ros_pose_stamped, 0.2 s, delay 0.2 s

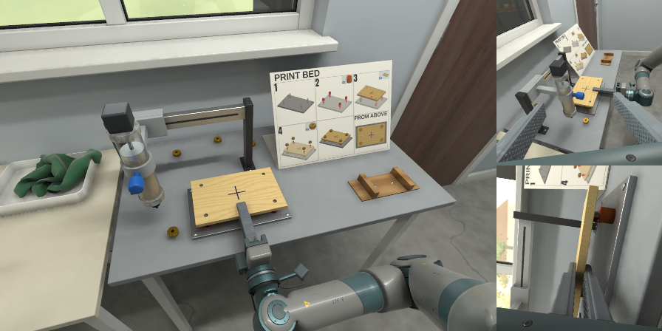R 506 -94 45, 100 1 0, 0 0 -100, 11. L 402 312 391, 37 -82 -44, -91 -41 0, 110. Base. Head -14 44. Camera 133 -17 573, 70 -17 -69, -24 -97 0
right_pose: {position: {x: 0.5062, y: -0.0942, z: 0.0449}, orientation: {x: -0.502, y: 0.498, z: -0.496, w: 0.504}}
right_gripper: {position: 0.0111}
left_pose: {position: {x: 0.4022, y: 0.3116, z: 0.3907}, orientation: {x: 0.713, y: -0.460, z: 0.444, w: 0.288}}
left_gripper: {position: 0.1100}
base: {forward: 0.0000, left: 0.0000, turn_left: 0.000}
head: {pan: -0.243, tilt: 0.767}

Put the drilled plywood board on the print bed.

right_pose: {position: {x: 0.5049, y: -0.0936, z: 0.0428}, orientation: {x: -0.500, y: 0.498, z: -0.498, w: 0.504}}
right_gripper: {position: 0.0004}
left_pose: {position: {x: 0.4023, y: 0.3112, z: 0.3908}, orientation: {x: 0.713, y: -0.460, z: 0.444, w: 0.288}}
base: {forward: 0.0000, left: -0.0001, turn_left: 0.000}
